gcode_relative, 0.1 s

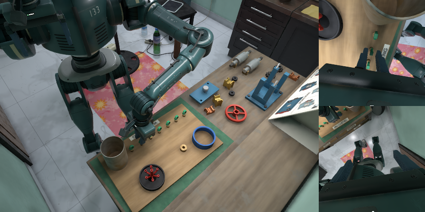R 246 -109 420, 0 0 -100, 0 -100 0, 110. L 445 70 62, 2 -10 -99, -98 -21 0, 22. Base. Camera 842 -41 808, -54 26 -80, 43 90 1

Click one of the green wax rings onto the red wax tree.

T2 G91 G1 X-0.2 Y0.2 Z-0.4
